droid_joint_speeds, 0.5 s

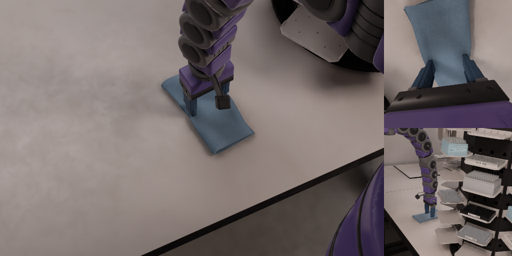R joints -21 31 4 17 -11 7 17, 541 120 22, 0 -8 -100, -11 99 -8, 62. Torso joints 278. Camera -72 496 1131, 44 -25 -86, -41 -91 6

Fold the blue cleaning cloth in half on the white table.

[0.03, -0.07, 0.00, 0.06, 0.01, -0.01, -0.04, 0.31, 0.000]
